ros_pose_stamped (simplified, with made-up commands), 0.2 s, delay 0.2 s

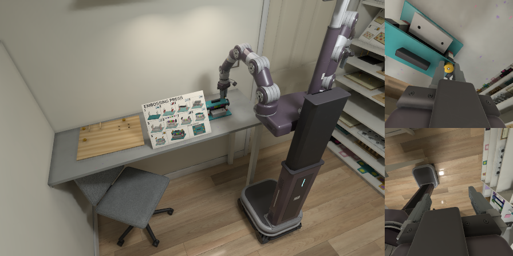R 230 -470 328, 0 0 -100, 0 -100 0, 94. L 519 224 117, 0 0 -100, 40 -92 0, 24. Base. Camera -839 914 1094, 73 -23 -65, -34 -94 -5
right_pose: {position: {x: 0.2297, y: -0.4699, z: 0.3282}, orientation: {x: 1.000, y: 0.001, z: -0.001, w: 0.002}}
right_gripper: {position: 0.0937}
left_pose: {position: {x: 0.5192, y: 0.2242, z: 0.1170}, orientation: {x: 0.979, y: 0.205, z: 0.000, w: 0.002}}
left_gripper: {position: 0.0236}
base: {forward: 0.0000, left: 0.0000, turn_left: 0.000}

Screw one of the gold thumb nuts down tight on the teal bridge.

right_pose: {position: {x: 0.2294, y: -0.4699, z: 0.3283}, orientation: {x: 1.000, y: 0.001, z: 0.000, w: 0.003}}
left_pose: {position: {x: 0.5183, y: 0.2243, z: 0.1163}, orientation: {x: 0.995, y: -0.101, z: 0.002, w: 0.005}}
left_gripper: {position: 0.0201}
base: {forward: 0.0000, left: -0.0003, turn_left: 0.000}
